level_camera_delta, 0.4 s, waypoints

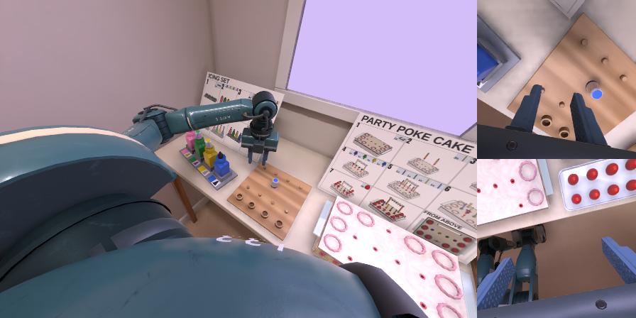R 451 240 -89, 0 100 0, 79 0 -62, 110. L 67 414 391, 0 100 0, 98 0 -20, 38. Base. Head 38 46. Camera 533, 0 72 69, 100 0 0

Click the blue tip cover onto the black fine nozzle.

R500500500 L574554470500500499499 B500500500 E499500
